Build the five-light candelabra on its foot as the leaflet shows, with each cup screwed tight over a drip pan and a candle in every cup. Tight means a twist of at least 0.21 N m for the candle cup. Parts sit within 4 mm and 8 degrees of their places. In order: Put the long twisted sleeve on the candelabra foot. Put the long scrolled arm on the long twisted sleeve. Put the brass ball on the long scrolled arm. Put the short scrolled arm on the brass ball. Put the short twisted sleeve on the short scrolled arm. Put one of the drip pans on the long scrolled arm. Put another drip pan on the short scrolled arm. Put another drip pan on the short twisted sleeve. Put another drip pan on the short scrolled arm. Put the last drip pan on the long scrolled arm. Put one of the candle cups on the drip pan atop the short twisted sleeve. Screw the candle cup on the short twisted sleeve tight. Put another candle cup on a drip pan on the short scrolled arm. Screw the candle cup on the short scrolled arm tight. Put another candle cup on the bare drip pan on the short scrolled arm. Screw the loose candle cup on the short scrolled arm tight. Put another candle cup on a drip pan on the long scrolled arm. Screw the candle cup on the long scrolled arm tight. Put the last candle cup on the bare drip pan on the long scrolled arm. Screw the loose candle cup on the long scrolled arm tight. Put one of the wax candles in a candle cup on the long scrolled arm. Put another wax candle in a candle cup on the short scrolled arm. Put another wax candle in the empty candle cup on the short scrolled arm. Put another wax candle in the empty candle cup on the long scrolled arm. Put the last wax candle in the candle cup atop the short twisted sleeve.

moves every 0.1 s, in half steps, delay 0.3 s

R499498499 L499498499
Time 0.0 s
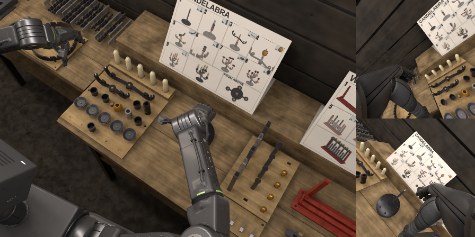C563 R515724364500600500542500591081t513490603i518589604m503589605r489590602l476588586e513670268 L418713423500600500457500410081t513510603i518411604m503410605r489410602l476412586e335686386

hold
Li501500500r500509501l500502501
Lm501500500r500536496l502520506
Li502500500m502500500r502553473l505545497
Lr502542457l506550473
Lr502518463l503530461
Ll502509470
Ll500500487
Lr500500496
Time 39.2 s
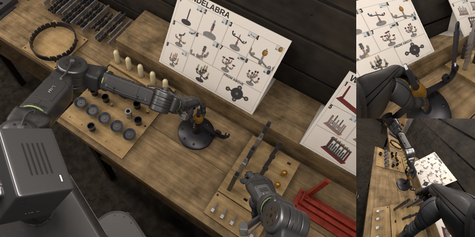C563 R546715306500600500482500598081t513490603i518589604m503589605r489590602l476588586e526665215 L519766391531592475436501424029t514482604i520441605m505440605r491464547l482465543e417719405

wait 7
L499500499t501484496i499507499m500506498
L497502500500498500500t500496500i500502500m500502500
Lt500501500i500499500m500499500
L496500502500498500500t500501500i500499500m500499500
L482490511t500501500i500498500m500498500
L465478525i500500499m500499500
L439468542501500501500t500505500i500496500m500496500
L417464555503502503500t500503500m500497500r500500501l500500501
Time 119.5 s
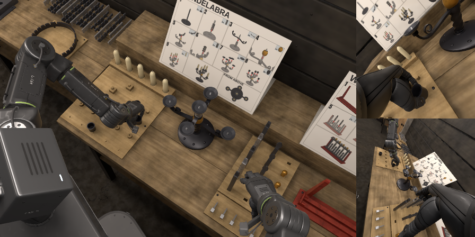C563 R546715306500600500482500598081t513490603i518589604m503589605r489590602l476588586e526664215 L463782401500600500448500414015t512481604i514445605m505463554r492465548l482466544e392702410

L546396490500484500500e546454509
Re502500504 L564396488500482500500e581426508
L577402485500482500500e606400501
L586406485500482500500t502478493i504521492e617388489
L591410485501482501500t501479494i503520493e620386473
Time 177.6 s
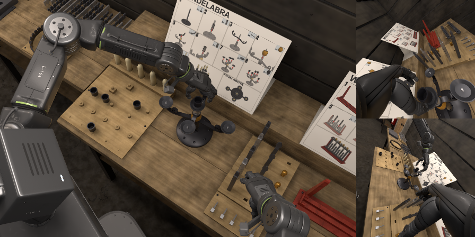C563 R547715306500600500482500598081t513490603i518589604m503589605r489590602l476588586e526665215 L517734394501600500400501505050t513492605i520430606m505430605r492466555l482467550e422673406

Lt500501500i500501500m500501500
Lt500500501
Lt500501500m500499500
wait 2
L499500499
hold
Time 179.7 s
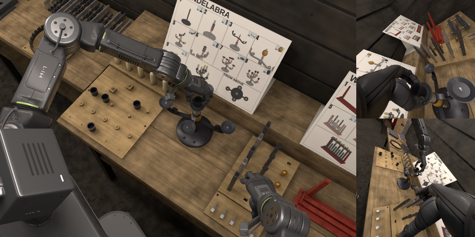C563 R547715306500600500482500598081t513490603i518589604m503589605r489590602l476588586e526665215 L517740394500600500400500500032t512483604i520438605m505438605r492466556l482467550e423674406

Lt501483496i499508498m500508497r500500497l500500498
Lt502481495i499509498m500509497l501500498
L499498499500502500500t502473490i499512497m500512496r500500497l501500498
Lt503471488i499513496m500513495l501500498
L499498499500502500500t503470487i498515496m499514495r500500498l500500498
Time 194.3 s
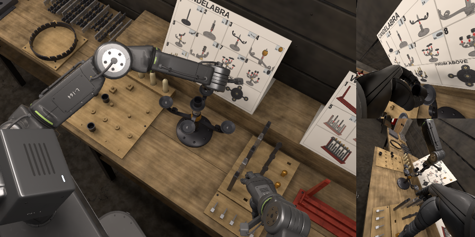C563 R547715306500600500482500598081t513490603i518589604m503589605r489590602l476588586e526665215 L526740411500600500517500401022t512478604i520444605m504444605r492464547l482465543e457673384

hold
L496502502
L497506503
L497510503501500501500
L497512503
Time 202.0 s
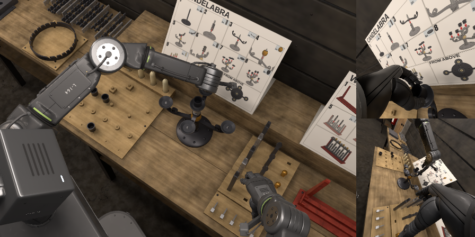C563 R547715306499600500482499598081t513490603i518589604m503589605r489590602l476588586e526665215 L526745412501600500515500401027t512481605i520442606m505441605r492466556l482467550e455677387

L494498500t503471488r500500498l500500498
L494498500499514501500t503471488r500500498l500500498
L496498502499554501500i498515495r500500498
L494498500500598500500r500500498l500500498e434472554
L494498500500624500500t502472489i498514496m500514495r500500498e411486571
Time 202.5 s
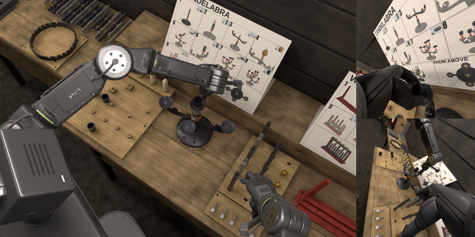C563 R547715306499600500482499598081t513490603i518589604m503589605r489590602l476588586e526665214 L526745412501600500516500401022t513478604i520444605m505443604r492466552l482467547e457677386

L494498500500636500500
L494498500499638499500t501474490i498512496m500512496r500500498l500499498
L494498500499636499500t500476491m501511496e421522550
L494498500500630497500t500477492i498511497r500499498
L497498500500622497500t500478492m500511496l500499499
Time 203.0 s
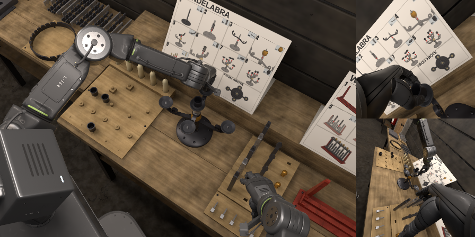C563 R547715306499600500482499598081t513490603i518589604m503589605r489590602l476588586e526664215 L526745412499600500428499431022t514478604i520444605m504443605r492466549l482466544e439675399

L497498503500618497500
L497498503500618497500t500479493m500511496r499499499e507576507
L499498504498622496500
L500498503497630497500
L499500501496610496500t499489497i499506498m500505498
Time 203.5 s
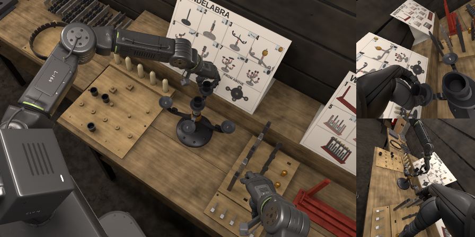C563 R546715306500600500482499598081t513490603i518589604m503589605r489590602l476588586e526665214 L526745412498600501400498507022t513478604i520443605m505443605r492465547l482465543e431686405

L497500500496564496500t499499500i499500500m499500500r501500500
L497500500499498499500t499500500i500499500m499499500
L496498502501436501500t498501500i500498500m500498500e447474533
L494498500501396501500t498501499i500498500m500497500
L494498498500382497500t499502499i500498500m500496500e439428526
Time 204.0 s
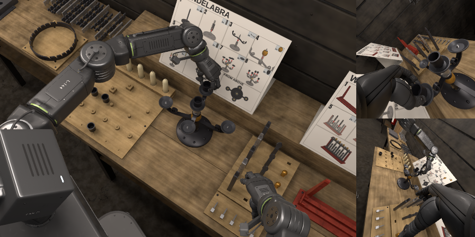C563 R547715306499600500482500598081t513490603i518589604m503589605r489590602l476588586e526665215 L526745412499600500422500563025t515480605i520442605m505442605r492465547l482465543e442695400

L494498495498380496500t500505500i500495500m500495500r499500502l500501502
L497498495498382496500t500504500m500497500r499501503l501502503e499418489
L498498496500382497500i500498499r500501506l501502505e519446482
L500498497501378499500i500501500l500500503
L500496500503370497500i500501500l500500503
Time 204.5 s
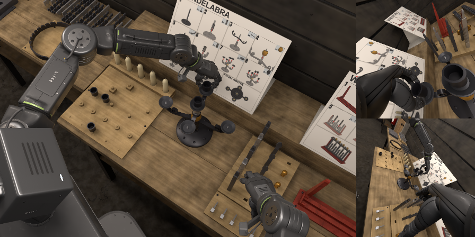C563 R546715306500600500482500598081t513490603i518589604m503589605r489590602l476588586e526665215 L525745413498600500401498485035t513484604i520436606m505437605r492465549l482466545e432680404

L500496500504366498500r500500502
L500496500503364500500t499498500i500502500m501502500r500500502l500501502e593502441
L499498499504364501500t499496500i500505500m501505500e602512427
L497498497503368503500i500505500e604518416
L497496495503406503500t500501500i500505500m500505500
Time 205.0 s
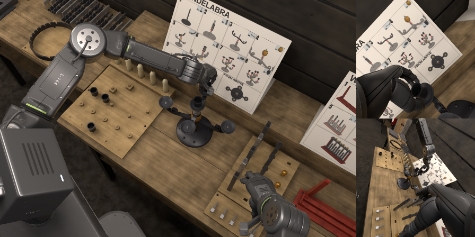C563 R547715306500600500482500598081t513490603i518589604m503589605r489590602l476588586e526665215 L526745413500600499456499410035t513484604i520437605m505437605r492466555l482467549e443675397

L500496494501456501500i500505500m500505500
L497500497501524501500t501497500i500501500m500501500e490488505
L494500500500582500500t501486498i499505498m499505498r500500499l501499499
L494500498497618500500t502476494i498510497m499510496r500500497l501500498
L494498498497634500500t503469488i498514495m499514494l501500498
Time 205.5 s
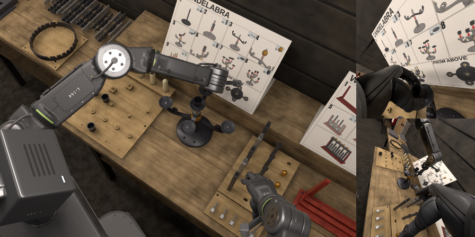C563 R547716306499600500482499598081t513490603i518589604m503589605r489590602l476588586e526664215 L526745412499600500510500400028t512483604i520444606m506443605r492466555l482468550e456676387

L494498498499638499500r500500498l500500498
L494498500499638499500t501471488i498517494m500516493r500500498l500500498
L494498500499632499500r500500498l500500498
L496498502497626497500t500473489r500500498l501500498
L496498502497622497500t500474490i498515495m500515494r500500498
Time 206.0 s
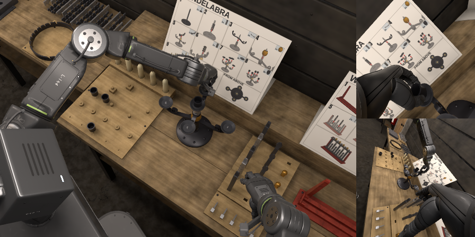C563 R547715306499600500482499598081t513490603i518589604m503589605r489590602l476588586e526664214 L526745412498600500424498435021t514478604i520444605m504444605r492466552l482467547e437675400

L496498502498620496500t500476491i498514496m500514495r500500498l500500498e502578510
L496498504498622496500t499478492i498513496m500513495r499500498
L497498503497626497500t499479493i497512496m500512495r499499498l500499499
L496498502494614498500t499486496i498508498m500508497r500499499
L497500500496574496500t499496499i500502499m500502499r501500501l500500501
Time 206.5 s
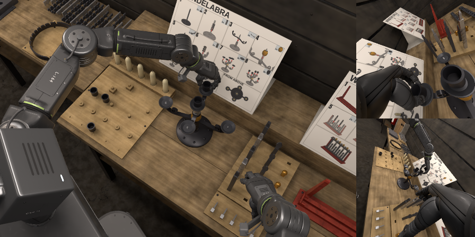C563 R547715306500600500482499598081t513490603i518589604m503589605r489590602l476588586e526664214 L526745412498600501403497523022t514478604i521445605m505444605r492466549l482467544e433688405

L497500500497518497500t499500500i501500500m500499500
L496498502500452500500t499501500i500499500m500498500e458482527
L495498503500404500500t499501500i500498500m500498500
L493498499499382499500t499502500i499498500m500497500
L494498495498380496500t499505500i499495500m500495500r500500502l500500501e458418514
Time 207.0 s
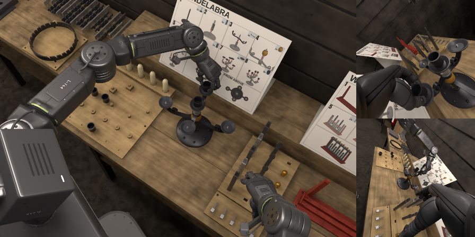C563 R547715306499600500482500598081t513490603i518589604m503589605r489590602l476588586e526665215 L526745413498600501419498558026t515481604i522442605m505442605r493466549l482467545e441694401

L495498493498384496500i499495500r499500503l500500503e493410493
L497498495500386497500i499496500r499500503e512440487
L498498496500382497500t499501500i499499500r499500503l500500503e527468481
L500498500501374499500
L500496503504368498500r500500502
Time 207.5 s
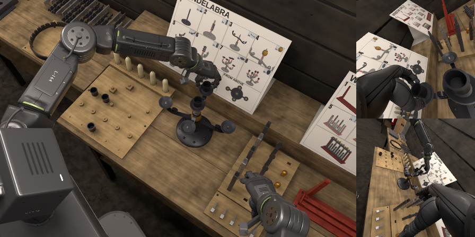C563 R546715306500600500482500598081t513490603i518589604m503589605r489590602l476588586e526665215 L525745412498600499403498475036t513485604i521436605m505437605r492466552l482467547e432678404

L499496501506364500500r500500502l500500501e589496445
L499496499504362501500t500495500i500505500m500505500e602502430
L499498499504362501500e610512416
L498496496501386501500t500495500i500505500m500505500e594516421
L497496495501432501500t500499500i500501500m500499500
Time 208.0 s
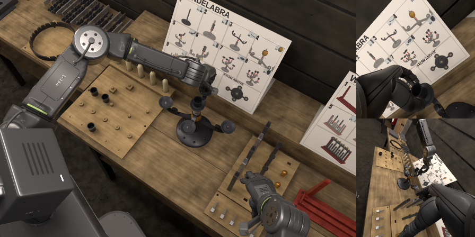C563 R547715306500600500482500598081t513490603i518589604m503589605r489590602l476588586e526665215 L526745413500600499467499405035t513485604i520437605m505438605r492466555l482467550e446676395

L496498496501470501500t501492498i500503499m500502499r500500499
Lt502480494i499510497m500509497r500500498l501500498
Lt503470489i498515496m499515495r500500497
Lt503470488i498515495m499515494
L497498500500524500500i498515495r500500498l501500498
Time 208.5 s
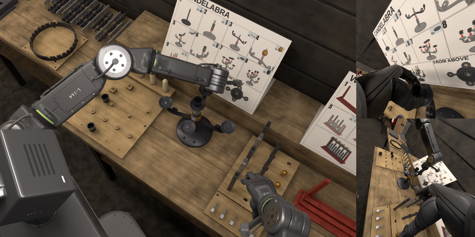C563 R547715306500600500482500598081t513490603i518589604m503589605r489590602l476588586e526664215 L526745412500600500518500402024t513479604i520443605m505442604r492466555l482467549e457677385

L497498500500568500500r500500498e455474535
L496500502497608500500r500500498l500500498
L494500500497630500500m500513495r500500498l500500498e407488572
L497498500497636500500t503472489i498513496r500500498
L497500500499638499500t503473490r500500498l500499498
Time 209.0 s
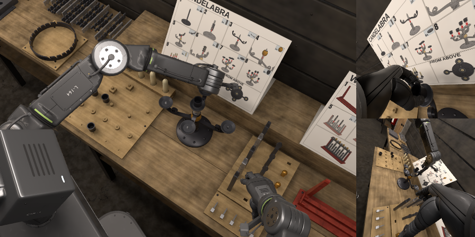C563 R547715306499600501482499598081t513490603i518589604m503589605r489590602l476588586e526665215 L526745412499600500485500401022t512478604i520444605m505444604r492466551l483467546e451674390

L497500500497636497500t502474490m500512495r500499498
L496500499498630496500m500512496
L497500500498624496500t502475491m500511496r500499499l500499499
L497500500500620497500e491568513
L499500501497620497500
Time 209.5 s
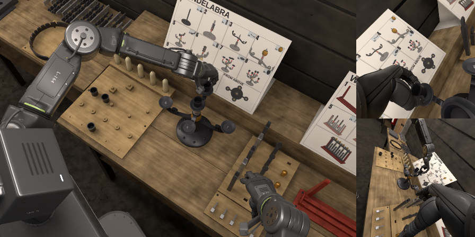C563 R547715306499600500482500598081t513490603i518589604m503589605r489590602l476588586e526665215 L526745412498600500405498469022t512478604i520444605m504443605r492466548l482466544e433678403

L499500501497624497500
L499500501496626496500t501479493i499511497m500509497r500499499
L496500499496594496500t499491498i499505499m500504499
L496500496496544496500t498500500i499500500m500499500r500501500
L496500499499476499500t498501500i499499500m500498500r500501501e480488514
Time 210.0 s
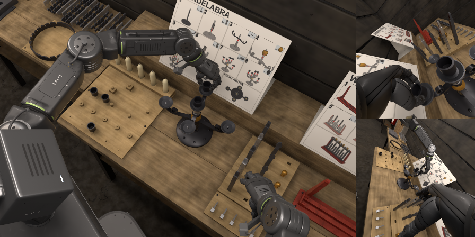C563 R546715306500600500482499598081t513490603i518589604m503589605r489590602l476588586e526665214 L526745413498600501413497549022t515478604i520443605m504444605r492465547l482465543e438693402

L494500500501420501500t499501500i500498500m500498500
L494500500500388500500t499501500i500498500m500497500
L494498498500380497500t500504500i500497500m500495500
L497498495500382494500t500505500i500495500r500501502l500501501e482414500
L497498495500386494500m501497501r500501505l500502505e506422487
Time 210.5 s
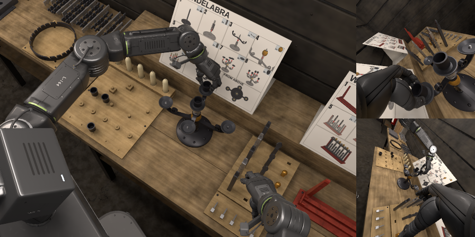C563 R546715306500600500482500598081t513490603i518589604m503589605r489590602l476588586e526664214 L526745413497600501403497524029t513481604i520439605m504441605r492466548l482465543e434690404

L498498496500386497500i500499500r500500504l500501503e524446479
L500496497501380499500t499500500m501499500r500500503e542480476
L500496500501370499500r500500502l500500501
L500496500504366498500
L499498499503364500500t500497500i500504500m500504500r500500502l501501504e597498436
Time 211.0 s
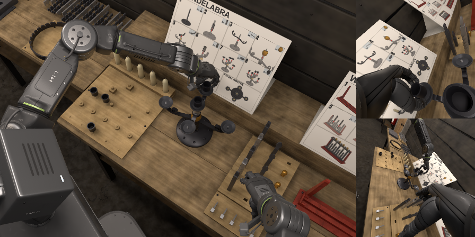C563 R547715306500600500482500598081t513490603i518589604m503589605r489590602l476588586e526664215 L525745412499600499415498448037t513485604i520436605m505437605r492466552l482467546e434676402

L499498499504362501500t500495500i500506500m500505500
L497498497503374503500m500505500e607512413
L497498495503414503500t500501500i500506500m500505500
L497496495501470501500t501499500i500501500m499500500
L496498499500538500500t501490498i500504499m500503499l500499499
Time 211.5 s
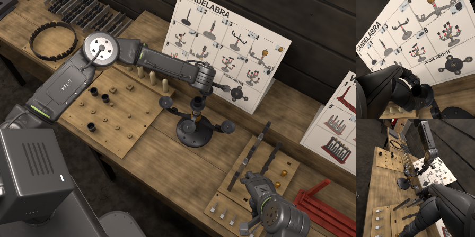C563 R547715306500600500482500598081t513490603i518589604m503589605r489590602l476588586e526665215 L526745412500600499506499400028t512482605i520442606m505442605r492467555l482468550e452677390

L494498500500592500500t502478494i499510497m500509496r500500498l500500498e439472548
L493498499500622500500t503469488i498515495m500514494e412486569
L494498498500634500500r500500497l501500498
L496498499497638500500t502469488i498516495m499514495l501500498
L496498499499638499500t502470488i498516494m499515494r500500498e419524552
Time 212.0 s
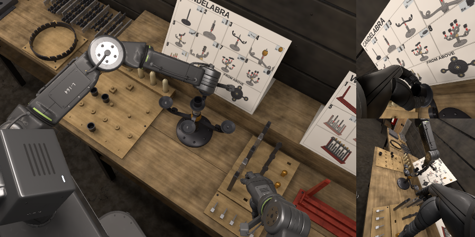C563 R547715306499600501482499598081t513490603i518589604m503589605r489590602l476588586e526665214 L526745412500600500472500404022t514479604i520444605m505444604r492467554l482467549e448674393

L494498500499630499500t501471488r500500498l500500498
L496498502498622496500t500475490i497514495m500513495r500500498l500500498
L496498502500618497500t500477492i497513496r500500498l500500498e480566520
L497498503500618497500t500478492m500512495r499500498
L497498503499620499500m500511496r499499498l500499499
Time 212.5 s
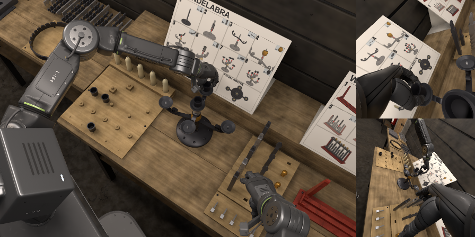C563 R547715306499600500482499598081t513490603i518589604m503589605r489590602l476588586e526665214 L526745412498600500404498471021t514478604i521444605m504443605r492467550l483467546e432679404

L497498503496626499500t499478492i498513496l500499499
L497498503494612498500t499487496i499508498m501507498
L497498500494570495500t499498500i500502500m500501500r500501501l500501500
L497498500497512497500t499501500i499500500m500499500
L496498502500446500500t498501500i500499500m500498500e452476530
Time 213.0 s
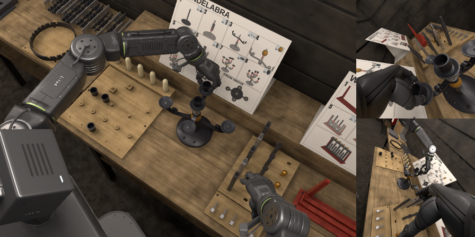C563 R547715306500600500482499598081t513490603i518589604m503589605r489590602l476588586e526665215 L526745412498600501418498557022t516478604i520443605m504444605r492466548l482466544e440694401

L494498500500402500500t498501500i500498500m500497500
L493498496500382497500t499502500i500498500m500497500
L494498495498380496500t499505500i499495499m500495500r500500501l501500501
L497498495498384496500r500500502l500499503
L498498496500386497500r500499504l500500503e516432482
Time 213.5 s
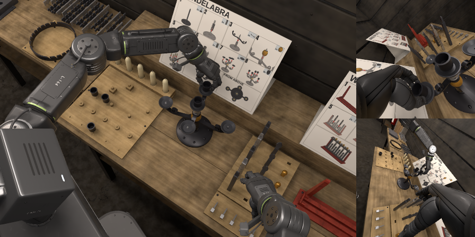C563 R546715306500600500482500598081t513490603i518589604m503589605r489590602l476588586e526665214 L526745413498600501403498525029t514481605i520440606m504441605r492467549l482467544e433689405

L498498496500382497500t499501500i500499500m501499500e533460478
L499496499501374499500t499500500i500501500r500500502l501501502
L500496500504366498500r500500502l500500501
L500496500504364498500t500499500i501500500r500500502l500500502
L500498500504362501500t500495500i500504500m500505500e599508430
